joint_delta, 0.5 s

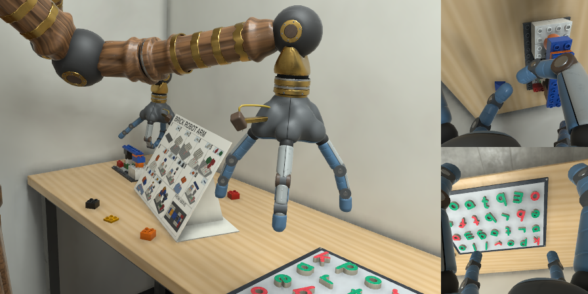R joints -73 50 77 95 -50 -103 -103, 631 26 269, 0 0 -100, 0 100 0, 195, tips 0 -110 179, 109 0 179, 0 109 179, -109 0 179. L joints -50 -54 83 80 51 -81 40, 123 856 105, -8 1 -100, -12 -99 -1, 16, tips 0 18 163, 146 0 157, 0 -18 163, -146 0 158. Torso joints 584. Base. Camera 635 -711 540, -16 96 -25, 98 17 5

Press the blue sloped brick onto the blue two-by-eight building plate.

Rt500500500m500500500 L462477495396565582040501t500500500i500500500m500500500r500500500 B500500500
